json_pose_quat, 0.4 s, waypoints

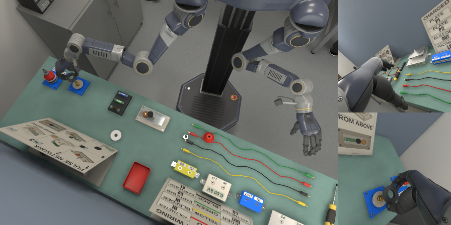R 313 -762 117, 0 -1 -100, 47 -88 1, 42, tips 15 16 124, 24 74 125, 6 71 126, -10 43 56, -22 41 51. L 431 351 192, 46 19 -87, -80 -32 -50, 96, tips 15 12 123, 21 -106 124, 4 -106 125, -13 -107 122, -28 -104 102. Base. Camera 768 -118 1181, -33 -9 -94, -23 97 -2
{"right": {"position": [0.313, -0.762, 0.117], "rotation": [0.004, 0.970, 0.244, -0.002], "gripper": 0.042, "thumb": [0.015, 0.016, 0.124], "index": [0.024, 0.074, 0.125], "middle": [0.006, 0.071, 0.126], "ring": [-0.010, 0.043, 0.056], "little": [-0.022, 0.041, 0.051]}, "left": {"position": [0.431, 0.351, 0.192], "rotation": [0.214, -0.801, 0.540, -0.145], "gripper": 0.096, "thumb": [0.015, 0.012, 0.123], "index": [0.021, -0.106, 0.124], "middle": [0.004, -0.106, 0.125], "ring": [-0.013, -0.107, 0.122], "little": [-0.028, -0.104, 0.102]}, "base": [0.000, 0.000, 0.000]}

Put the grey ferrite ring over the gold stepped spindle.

{"right": {"position": [0.309, -0.763, 0.103], "gripper": 0.027, "thumb": [0.016, 0.034, 0.121], "index": [0.022, 0.068, 0.124], "middle": [0.006, 0.059, 0.122], "ring": [-0.010, 0.044, 0.055], "little": [-0.021, 0.041, 0.052]}}
